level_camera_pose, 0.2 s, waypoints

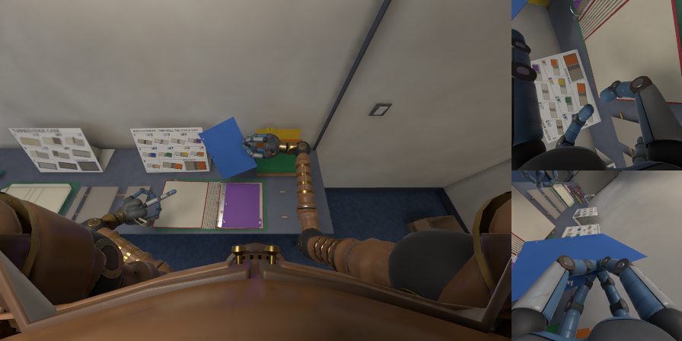R -54 695 553, -97 11 22, 20 -18 96, 2, tips 0 -12 176, 10 -1 178, 0 9 178, -9 -1 178. L -506 845 305, 30 70 65, 44 51 -74, 24, tips 0 22 162, 143 0 160, 0 -22 163, -146 0 158. Base. Head 0 60. Camera 1011, 0 87 49, 100 0 0
R487674388403511522520482596002t500500500i500500500m500500500r500500500 L373711326530570565544551426024t500500500i500500500m500500500r500500500 B500500500 E500500

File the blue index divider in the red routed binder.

R494694359407515534537520591000t498517489i463507470m501461467r541502465 L374711326530570565543551425024i503500497m500500499 B500500499 E501500
